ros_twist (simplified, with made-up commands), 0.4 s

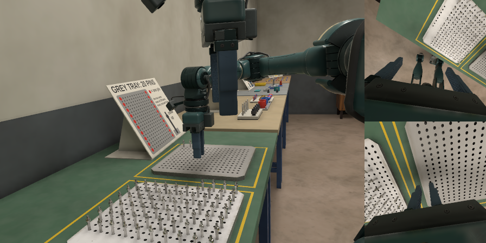R 433 -262 72, 0 0 -100, -32 -95 0, 20. L 397 126 269, 0 0 -100, 0 -100 0, 110. Base. Camera 436 520 319, 5 -98 -19, -100 -4 -7

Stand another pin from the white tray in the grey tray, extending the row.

right_twist: {linear: {x: -0.007, y: 0.219, z: -0.002}, angular: {x: 0.00, y: 0.00, z: 0.00}}
right_gripper: {position: 0.020}
left_twist: {linear: {x: 0.000, y: 0.000, z: 0.000}, angular: {x: 0.00, y: 0.00, z: 0.00}}
left_gripper: {position: 0.110}
cmd_vel: {linear: {x: 0.000, y: 0.000}, angular: {z: 0.000}}
